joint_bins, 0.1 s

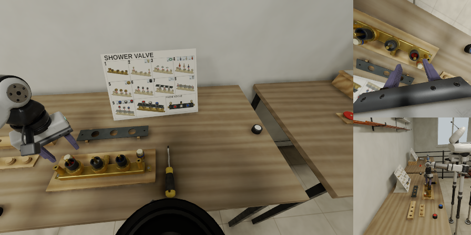R joints -108 101 77 117 74 97 132, 522 307 153, 0 0 -100, -59 81 0, 55. Torso joints 587. Base. Head -6 47. Camera 249 -8 559, 68 -7 -73, -10 -100 0

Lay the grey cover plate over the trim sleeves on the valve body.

134 130 131 126 128 125 111 132 128 128 128 128 128 128
